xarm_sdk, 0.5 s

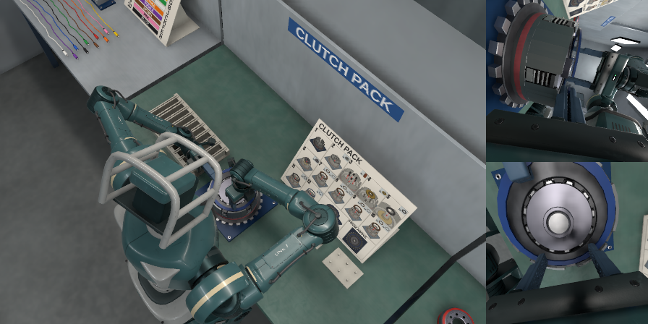R 304 58 963, 0 0 -100, 100 6 0, 72. L 271 178 966, 6 -99 -12, 1 -12 99, 2. Base. Camera -36 -442 2328, 27 40 -88, 82 -58 -1
right.set_servo_cartesian([303.8, 57.9, 963.4, -179.9, -0.1, 93.7])
right.set_gripper_position(558)
left.set_servo_cartesian([271.1, 178.1, 965.9, 96.7, 0.2, 3.5])
left.set_gripper_position(19)
base.move(0.0, 0.0, 0.0)

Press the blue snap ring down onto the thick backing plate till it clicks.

right.set_servo_cartesian([303.7, 58.0, 962.1, -179.9, 0.0, 93.7])
left.set_gripper_position(134)
base.move(0.0, 0.1, 0.0)
